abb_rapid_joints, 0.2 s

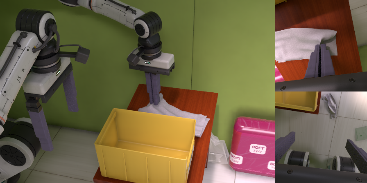R joints 61 3 -65 100 63 -115 84, 371 32 553, 0 0 -100, 0 -100 0, 128. L joints 54 48 -63 79 66 -82 -73, 518 346 414, 4 0 -100, -98 17 -4, 2. Torso joints 11. Camera 752 -518 1107, -26 76 -59, 96 28 -6
T_ROB_R: MoveAbsJ [61.0,3.2,-64.9,100.2,62.6,-115.2,84.2], vmax, fine, tool0;
T_ROB_R: g_MoveTo 128.0;
T_ROB_L: MoveAbsJ [53.7,48.3,-63.4,79.1,66.3,-81.6,-73.4], vmax, fine, tool0;
T_ROB_L: g_MoveTo 2.5;
Set_torso [10.5];

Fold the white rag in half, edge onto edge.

T_ROB_L: MoveAbsJ [52.2,47.9,-63.8,77.6,66.5,-80.6,-74.3], vmax, fine, tool0;
T_ROB_L: g_MoveTo 5.7;
